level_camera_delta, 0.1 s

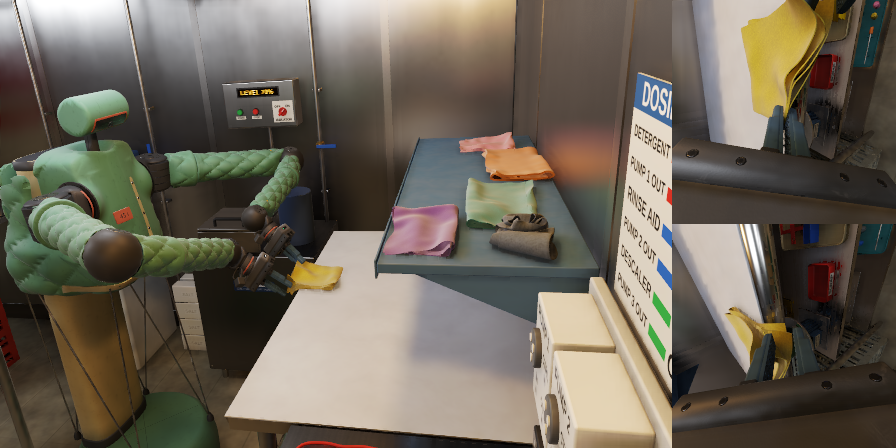R -211 746 1505, 79 61 -4, -61 79 3, 24. L -169 712 1621, 68 63 -37, -56 78 30, 4. Base. Camera 1646, -3 34 94, 100 8 0

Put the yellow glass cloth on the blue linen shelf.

R503502500 L500500500500500500496 B500500500
